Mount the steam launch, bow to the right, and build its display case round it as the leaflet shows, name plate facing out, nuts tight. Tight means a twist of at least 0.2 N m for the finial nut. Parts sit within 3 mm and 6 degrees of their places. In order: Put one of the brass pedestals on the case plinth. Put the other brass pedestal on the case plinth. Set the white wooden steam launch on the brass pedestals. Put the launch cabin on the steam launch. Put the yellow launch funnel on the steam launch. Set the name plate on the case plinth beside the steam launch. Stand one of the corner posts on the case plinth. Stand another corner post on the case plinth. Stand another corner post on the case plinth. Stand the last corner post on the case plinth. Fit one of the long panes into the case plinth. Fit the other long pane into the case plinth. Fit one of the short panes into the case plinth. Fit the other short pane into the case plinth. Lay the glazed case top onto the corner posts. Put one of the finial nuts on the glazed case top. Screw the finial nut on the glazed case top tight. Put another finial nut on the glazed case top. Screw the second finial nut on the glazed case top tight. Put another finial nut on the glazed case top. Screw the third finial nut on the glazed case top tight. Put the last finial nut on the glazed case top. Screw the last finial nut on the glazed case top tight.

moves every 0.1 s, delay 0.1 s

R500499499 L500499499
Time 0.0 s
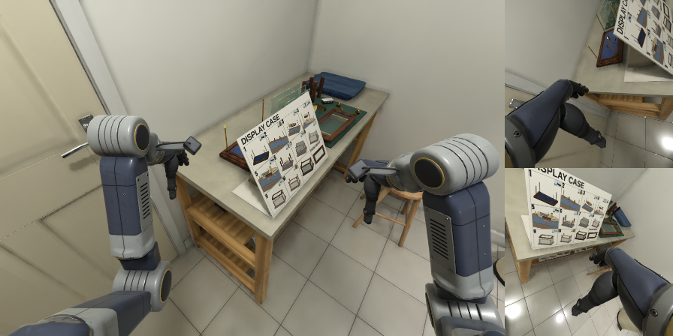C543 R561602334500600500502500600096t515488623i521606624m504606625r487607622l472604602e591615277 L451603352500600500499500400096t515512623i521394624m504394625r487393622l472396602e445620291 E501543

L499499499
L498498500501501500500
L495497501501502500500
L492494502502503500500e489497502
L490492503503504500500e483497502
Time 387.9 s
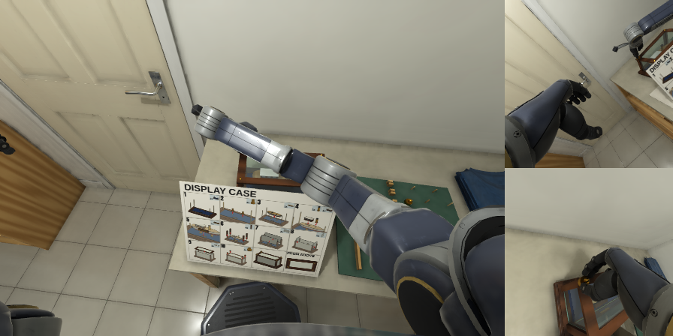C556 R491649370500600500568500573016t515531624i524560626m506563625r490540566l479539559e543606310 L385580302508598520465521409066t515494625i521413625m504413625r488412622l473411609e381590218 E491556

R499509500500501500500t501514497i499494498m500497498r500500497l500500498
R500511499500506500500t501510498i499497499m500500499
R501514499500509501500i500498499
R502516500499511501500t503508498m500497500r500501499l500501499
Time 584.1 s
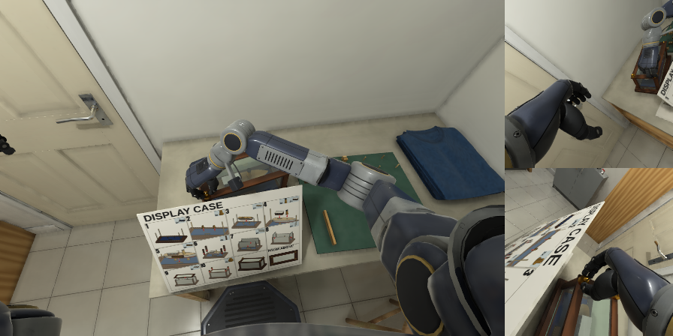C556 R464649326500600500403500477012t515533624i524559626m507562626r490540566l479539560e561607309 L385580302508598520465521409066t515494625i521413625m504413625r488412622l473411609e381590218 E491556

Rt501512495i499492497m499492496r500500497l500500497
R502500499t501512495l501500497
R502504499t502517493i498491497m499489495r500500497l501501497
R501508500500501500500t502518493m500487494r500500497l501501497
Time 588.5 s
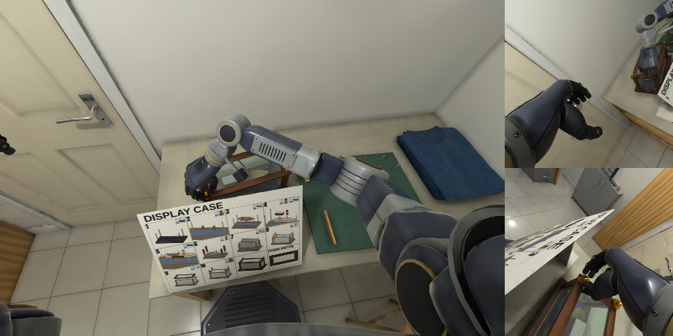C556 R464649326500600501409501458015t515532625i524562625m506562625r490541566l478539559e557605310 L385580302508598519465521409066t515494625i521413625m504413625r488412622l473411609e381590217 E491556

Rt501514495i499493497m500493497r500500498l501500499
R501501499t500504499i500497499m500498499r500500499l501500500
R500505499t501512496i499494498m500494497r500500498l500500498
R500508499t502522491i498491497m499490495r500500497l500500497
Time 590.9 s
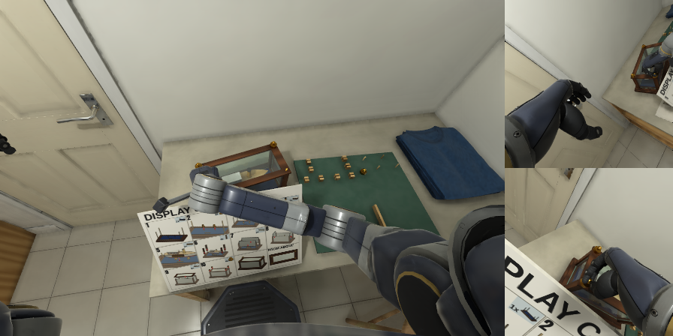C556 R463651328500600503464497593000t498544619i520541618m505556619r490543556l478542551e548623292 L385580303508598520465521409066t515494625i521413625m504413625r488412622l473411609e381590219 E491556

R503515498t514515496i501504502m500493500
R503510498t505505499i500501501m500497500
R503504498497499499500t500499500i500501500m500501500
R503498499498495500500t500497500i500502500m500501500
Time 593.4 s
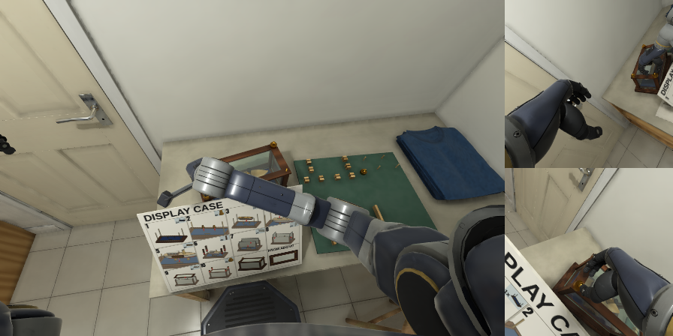C556 R463645329500600500448500585025t515527624i524567626m506566625r490540566l479539559e550621294 L385580302508598520465521409066t515494625i521413625m504413625r488412622l473411609e381590218 E491556

R496495516500482501500e506489514
R495496516500481501500
R495497516500482500500
R496498516500482500500
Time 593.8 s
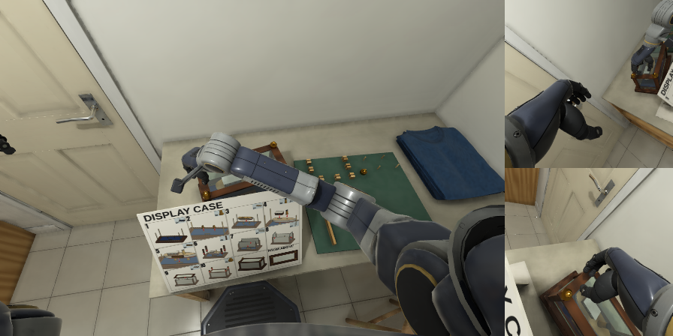C556 R460643337500600500424500566024t515527624i524567626m506566625r490540566l479539559e552616301 L385580302508598520465521409066t515494625i521413625m504413625r488412622l473411609e381590218 E491556

R496499516500482501500
R496500515500482501500
R496501515500482500500
R496503515500482500500
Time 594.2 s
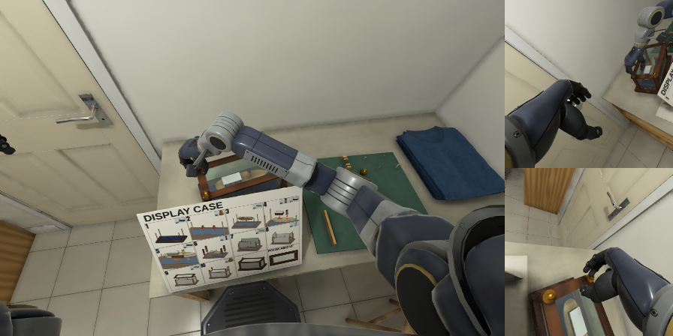C556 R457643344500600500409501542024t515527624i524567626m506566625r490540566l479539559e552610307 L385580302508598520465521409066t515494625i521413625m504413625r488412622l473411609e381590218 E491556

R496503514500482501500
R496504512501483501500
R498506509501486501500
R499507505500490500500
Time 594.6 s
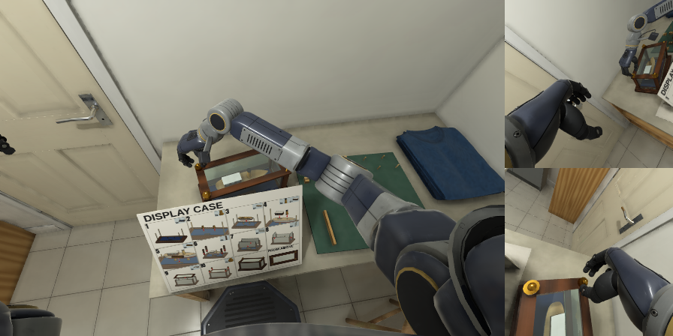C556 R455645350500600500401500517024t515527624i524567626m506566625r490540566l479539559e549605311 L385580302508598519465521409066t515494625i521413625m504413625r488412622l473411609e381590217 E491556

R501506502500494500500
R501504500
hold
hold
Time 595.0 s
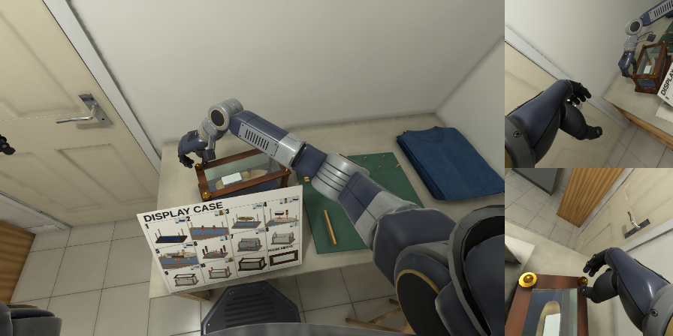C556 R454647351500600500400500509024t515527624i524567626m506566625r490540566l479539559e547604312 L385580302508598519465521409066t515494625i521413625m504413625r488412622l473411609e381590217 E491556

hold
hold
hold
R502499500
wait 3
R501502499
R501504499t500503500i500495500m500496500
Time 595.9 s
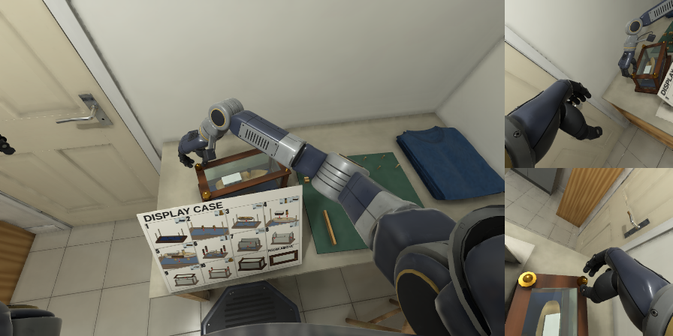C556 R455647352500600500400500509024t515527624i524567626m506566625r490540566l479539559e547604312 L385580302508598519465521409066t515494625i521413625m504413625r488412622l473411609e381590217 E491556

R501504499t500504500m500495500
R501503499t500504500i500494500m500495500
Rt500504500i500495500m500495500
R502500499t500503500
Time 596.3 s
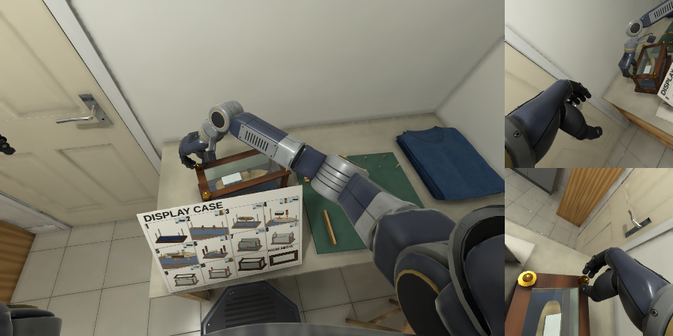C556 R455649352500600500400500509016t515531624i524562626m506562625r490540566l479539559e546604312 L385580302508598519465521409066t515494625i521413625m504413625r488412622l473411609e381590217 E491556

Ri500499500m500499500
Rt501506498i499496498m500496498l500500499
Rt501514495i499492497m500492496r500500497l500500497
R501500499t502519492i498490496m500490495
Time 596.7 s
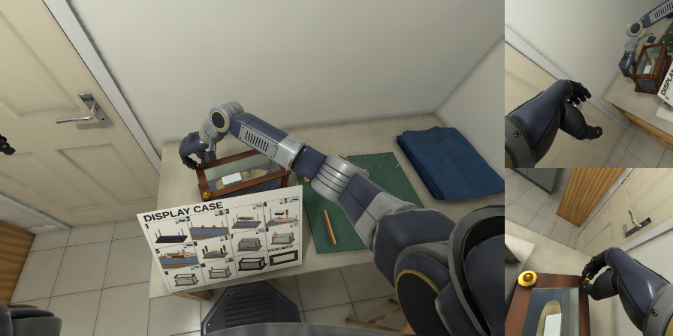C556 R455649352500600500400500509009t515534624i523558625m506559625r490540566l479539559e547605312 L385580302508598519465521409066t515494625i521413625m504413625r488412622l473411609e381590218 E491556

R501504499t501516494i499493498r500500497l501501497
R501508499t501517494i499493498m499491496r500500497l501501498
R501511499500502500500t502522491i498492497m499489495l501501498
R501514499500505499500t503526488i498491496m499488494r500500497l500500498e501503498
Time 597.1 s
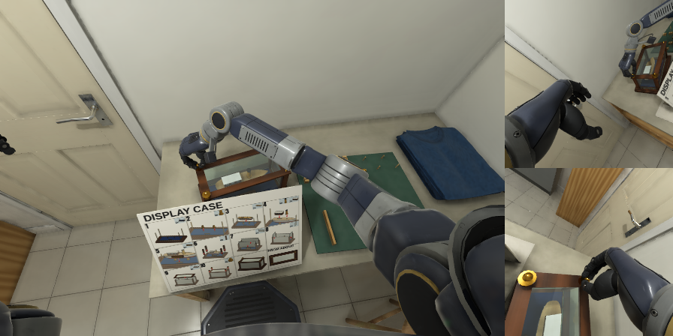C556 R454650352499600500400499509004t516537623i523553624m506557624r491540562l479540555e546605312 L385580302508598520465521409066t515494625i521413625m504413625r488412622l473411609e381590218 E491556

R501517499500508499500t504529486i498489495m499487493l500500498
R501520499499512499500t504529486r499501497l500500498
R502520499499520498500l500501498
R502520499499528498500
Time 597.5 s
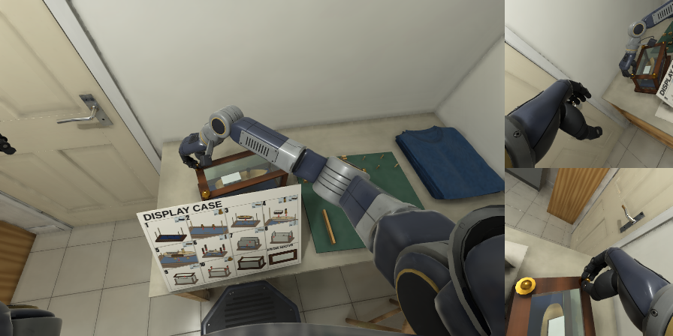C556 R453650353498600501402498522002t515535623i523551622m505555623r490540559l479540553e547606312 L384580303508598520465521409066t515494625i521413625m504413625r488412622l473411609e380590219 E491556

R501519499498532498500i498492497m501488495r500501499l500501499
R501519500498532498500t506528487i498493497m501489495r500501499
R501519500498532498500
R501519500498532499500t506527489i498496498r500501499
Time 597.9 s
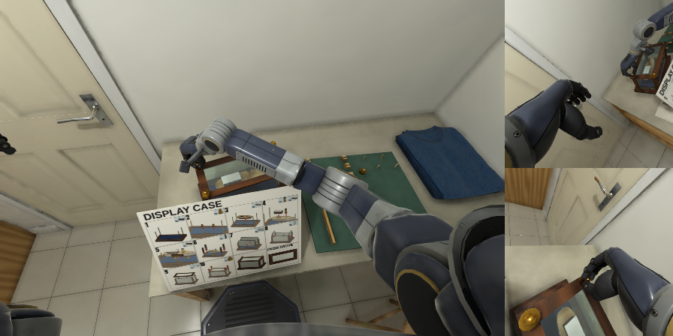C556 R453650353498600502422498562001t512536623i523548622m506556623r490542557l478542551e546611308 L384580303508598520465521409066t515494625i521413625m504413625r488412622l473411609e380590219 E491556

R501519500498533499500e483505493
R502519500498533499500e480501495
R502518500498533499500t511527488i500497499e477500495
R503518500497533499500
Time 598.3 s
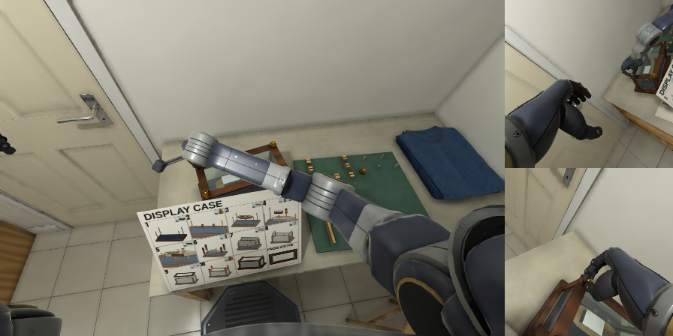C556 R453651354499600502454497589000t507536622i521546620m506558622r490542556l478542551e539612306 L384580303508598520465521409066t515494625i521413625m504413625r488412622l473411609e380590219 E491556

R503518500497533500500
R503518499497531500500
R503517498498519500500t514525490i500502501m499488498
R502517498498507499500
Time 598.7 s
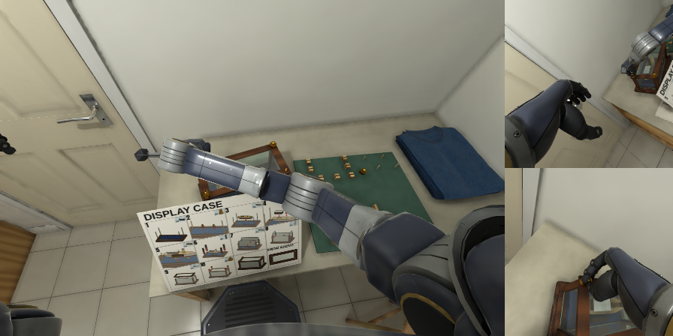C556 R453651354499600502501498600000t503538621i521542619m507557621r490542556l478542551e527609305 L385580303508598520465521409066t515494625i521413625m504413625r488412622l473411609e381590219 E491556

hold
hold
R503511498t511518494i500502501m499491498
R503505498497499500500t504506499i500501501m499497500
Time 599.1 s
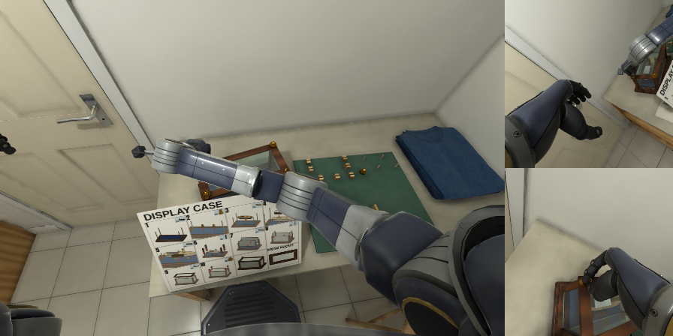C556 R453651354500600502512498599000t503538621i521542619m507557621r490542556l478542551e525608305 L385580303508598520465521409066t515494625i521413625m504413625r488412622l473411609e381590219 E491556

R502499498498495501500t500499500i500501500m500500499
R503494498499493501500t500498500i500502500m500501500
R503494497500495501500t501497500i501503500m500502500
R503496498t501496500i501505501m500503500
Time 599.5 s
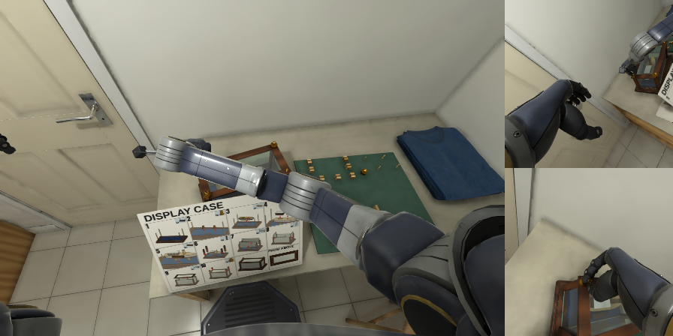C556 R454650352500600500507500600000t502537621i521543619m507559622r490542556l478542551e528609303 L385580303508598519465521409066t515494625i521413625m504413625r488412622l473411609e381590218 E491556

Rt506492502i502517505m500508502r500500503l500499501
Rt508493503i503522506m500507503r500499504l500498505
R502500500t509495503i503526506m499504503r500500505l500499504
R501496500t506498501i501511502m499500501r500499504l500499502
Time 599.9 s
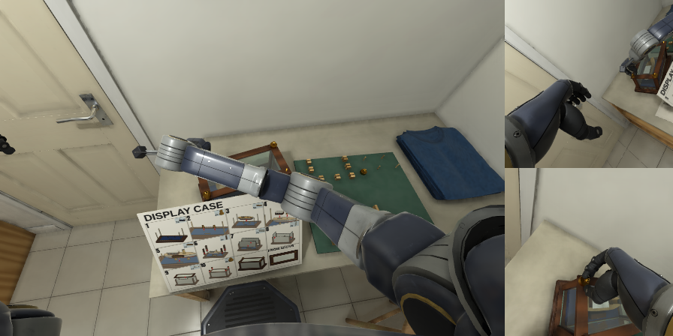C556 R454649352500600500504500600018t508529623i523558623m507566624r490542559l478540553e529609304 L385580302508598520465521409066t515494625i521413625m504413625r488412622l473411609e381590218 E491556

R503492499i500501500r500500503l500500502
R510488499500501500500t502499500i499496500
R520486501500503500500r500500502e512500504
R534487503500506500500m500501500l501500502e520504502
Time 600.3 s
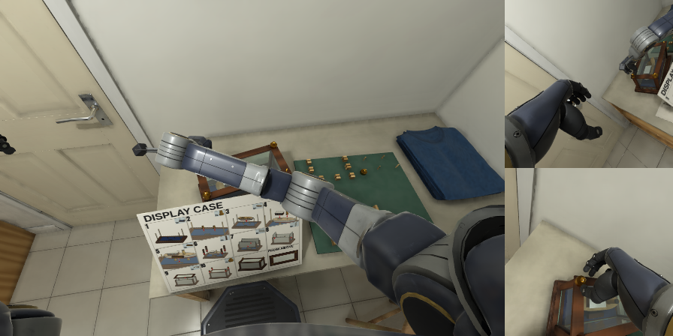C556 R456646352500600500504500600025t514527624i524568625m506566625r490542563l478540557e530609304 L385580302508598519465521409066t515494625i521413625m504413625r488412622l473411609e381590218 E491556

R545490504500508500500t501495501i500505500m500506501r500500502e527510498
R553493504500509501500t501493501i500507500m500508501r500499501e531514493
R557494504500510501500t500494500i500506500m500506500r500499501l500500501e532514489
R557495503500509500500r500499501e531513487
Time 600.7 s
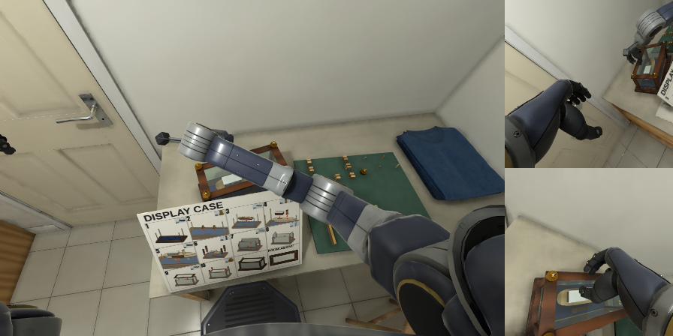C556 R474641354499600500516500599034t515523625i524571626m506571626r490541565l479540558e542613303 L385580302508598519465521409066t515494625i521413625m504413625r488412622l473411609e381590218 E491556

R557496503500508500500l500499501e530513485
R557498504499508500500t500499500e528512482
R557500504500508500500e525511479
R557502503500507500500e523511476
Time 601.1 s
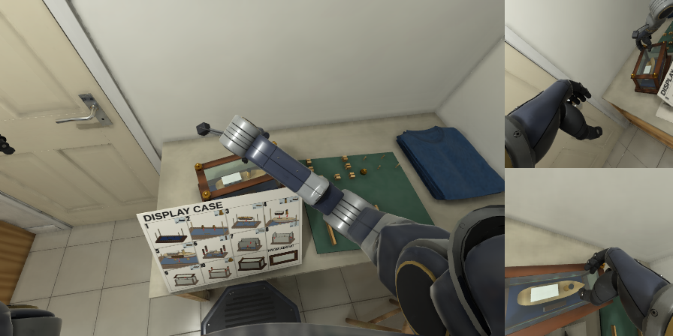C556 R499639357498600500529500596039t515520624i523574626m506574625r490540566l479539560e556619296 L385580302508598520465521409066t515494625i521413625m504413625r488412622l473411609e381590218 E491556

R557503503500507500500e520511475
R557505504500507500500e517509475
R556508505500507500500e514508475
R555510505500506499500
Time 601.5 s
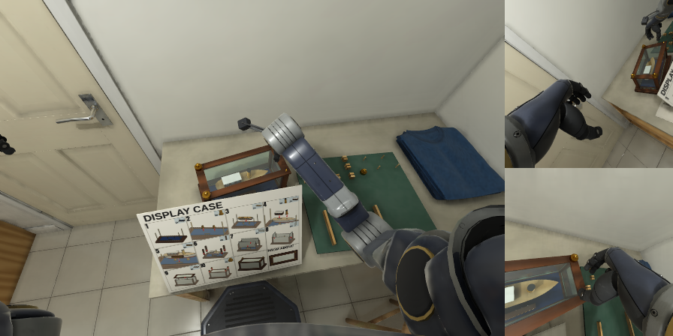C556 R524641359497600500539501592040t515519624i523574626m506574625r490540566l479539560e565625284 L385580302508598520465521409066t515494625i521413625m504413625r488412622l473411609e381590218 E491556

R555512504500506499500
R555515505500506499500
R554517505500505499500
R553519506500505499500e505503486
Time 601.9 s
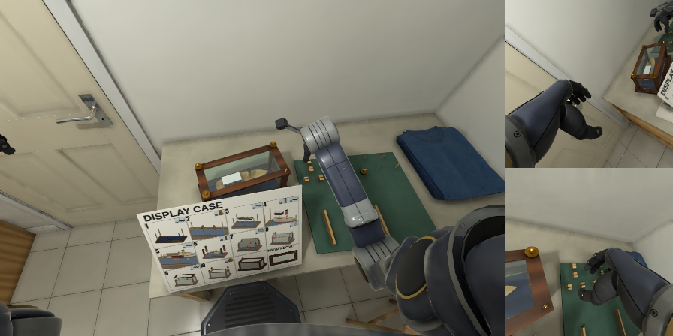C556 R548647361498600500548501588040t515519624i523574626m506574625r490540566l479539560e568628273 L385580302508598520465521409066t515494625i521413625m504413625r488412622l473411609e381590218 E491556

R552521506500506499500e506501490
R552522507500505499500e506500493
R551524507500505500500e506499495
R550525507501505500500e508498499
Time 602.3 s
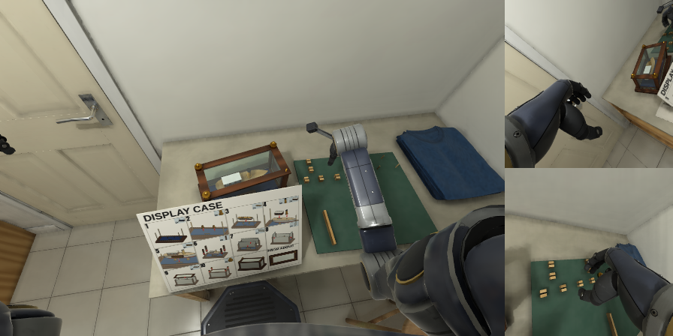C556 R569655364499600500554501584040t515519624i523574626m506574625r490540566l479539560e571628268 L385580302508598520465521409066t515494625i521413625m504413625r488412622l473411609e381590218 E491556

R549526508501504499500e510496502
R548528508500504499500e512495505
R548528508500504499500e513493508
R543526508501503500500e513492510
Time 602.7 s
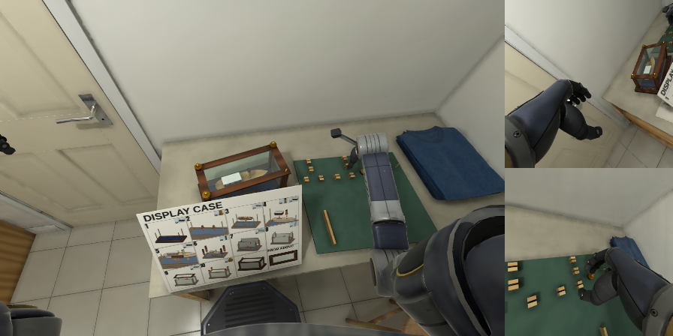C556 R593668368500600499560501580040t515519624i523574626m506574625r490540566l479539560e575627269 L385580302508598520465521409066t515494625i521413625m504413625r488412622l473411609e381590218 E491556

R537523507501502500500
R527517505501502499500
R516510504
R507504502
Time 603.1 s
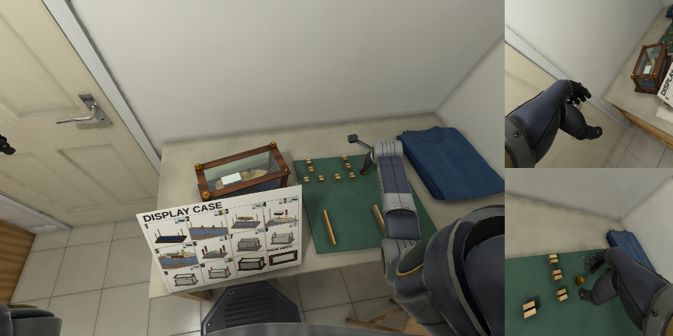C556 R609678371500600499563501578040t515519624i523574626m506574625r490540566l479539560e580623273 L385580302508598519465521409066t515494625i521413625m504413625r488412622l473411609e381590218 E491556

hold
hold
hold
hold
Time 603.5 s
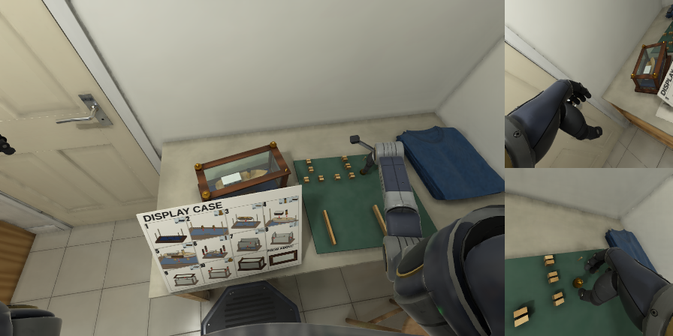C556 R612680372500600500563500578040t515519624i523574626m506574625r490540566l479539560e581623274 L385580302508598519465521409066t515494625i521413625m504413625r488412622l473411609e381590218 E491556

R500500499
R499500499
hold
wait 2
R501504498
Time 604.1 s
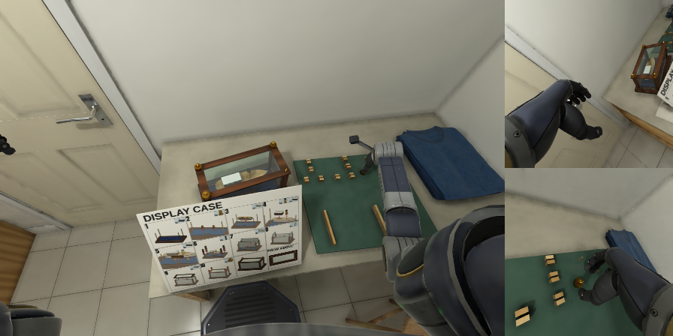C556 R611680372500600500563500578040t515519624i523574626m506574625r490540566l479539560e580623274 L385580302508598519465521409066t515494625i521413625m504413625r488412622l473411609e381590218 E491556

R501508498500501501500
R500512499
R500515499
R500515498
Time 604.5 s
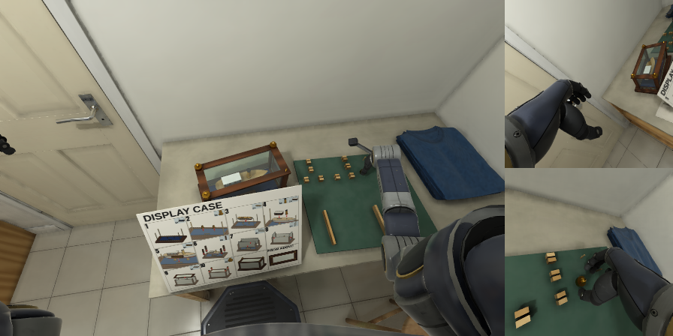C556 R611683372499600500564500577040t515519624i523574626m506574625r490540566l479539560e580623275 L385580302508598519465521409066t515494625i521413625m504413625r488412622l473411609e381590218 E491556

R500511499
R500507499500500500500
R501504499
hold
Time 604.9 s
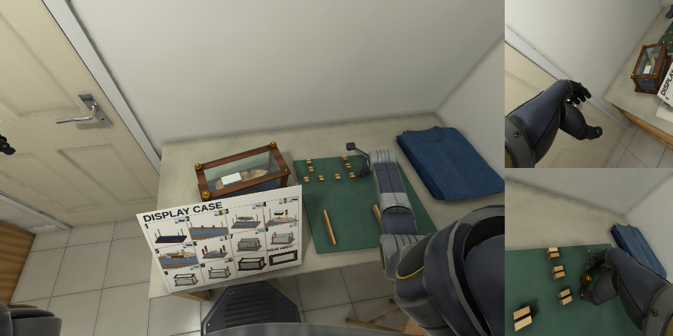C556 R611689372499600500564500577040t515519624i523574626m506574625r490540566l479539560e580623275 L385580302508598519465521409066t515494625i521413625m504413625r488412622l473411609e381590218 E491556

hold
Rt500505500i500495500m500496500
Rm500495500
Rt500505500i500494500
R500500499t500505500i500494500m500495500
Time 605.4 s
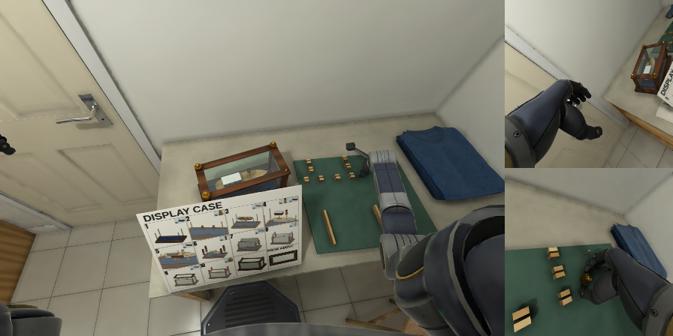C556 R611689372499600500564500577033t515523624i523570626m506571625r490540566l479539560e580623275 L385580302508598519465521409066t515494625i521413625m504413625r488412622l473411609e381590218 E491556

Rt500504500i500494500m500495500
Rt500504500i500494500m500495500
Rt500505500i500494500m500495500
Rt500505500i500498500m500495500
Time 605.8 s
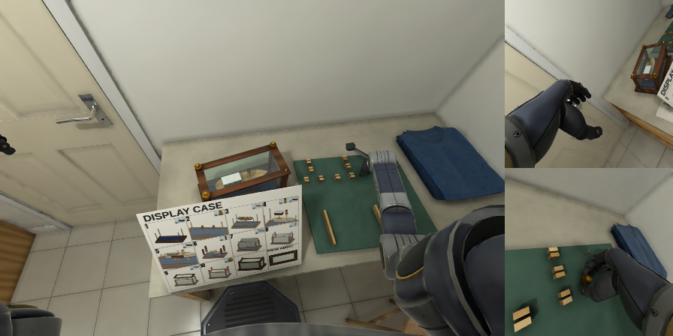C556 R611689372499600500564500577023t515527624i524564626m506566625r490540566l479539560e580623275 L385580302508598519465521409066t515494625i521413625m504413625r488412622l473411609e381590218 E491556

Rt500499500m500495500
Rt500505498i499495498m500499499
Rt501510497i499493498m500498498r500500498l500501498
R500499499i500495499r500500497l501500497
